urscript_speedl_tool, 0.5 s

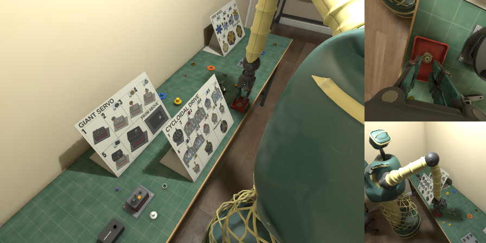R 341 831 933, 0 100 0, -86 0 51, 27. Base. Camera 880, 0 74 67, 100 1 0

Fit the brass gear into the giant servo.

speedl(in_tool([0.001, 0.001, -0.035, 0.00, 0.00, 0.00]), a=5)
rq_move(193)
set_base([0.000, 0.000, 0.000])
